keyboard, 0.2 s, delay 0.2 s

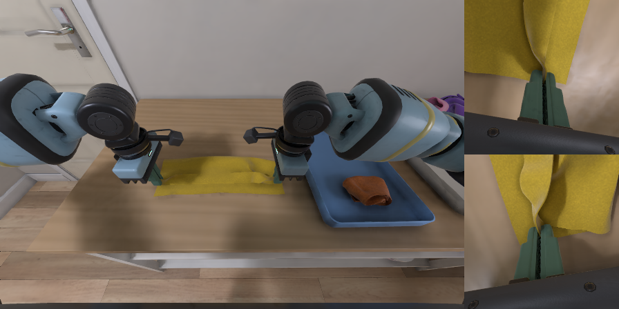R 122 352 227, 0 100 0, 1 0 100, 2. L -197 351 222, 0 100 0, 0 0 -100, 2. Base. Head 0 49. Camera 1142, 0 75 66, 100 0 0

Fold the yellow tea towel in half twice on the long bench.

R> d1 r6 w1 i2 x2 L> r5 w1 i2 x2
